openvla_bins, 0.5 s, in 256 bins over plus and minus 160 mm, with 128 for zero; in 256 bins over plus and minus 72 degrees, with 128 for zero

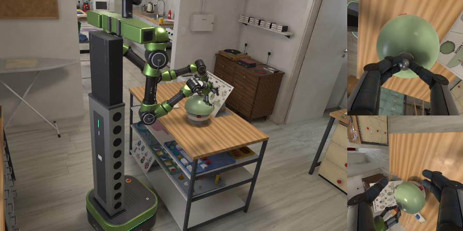R 273 -114 1905, 47 57 67, -63 75 -21, 72, tips 0 -45 146, 12 44 147, -12 44 147. L 214 -181 2197, -14 90 41, 71 -20 68, 13, tips 0 16 144, 12 -13 145, -12 -15 146. Base. Camera 1093, 9 -88 -47

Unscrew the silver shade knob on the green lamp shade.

128 128 128 128 128 128 146 128 128 128 128 128 128 128 128 128 127 127 128 137 30 76 0 128 122 125 128 132 126 128 134 125 128 128 128
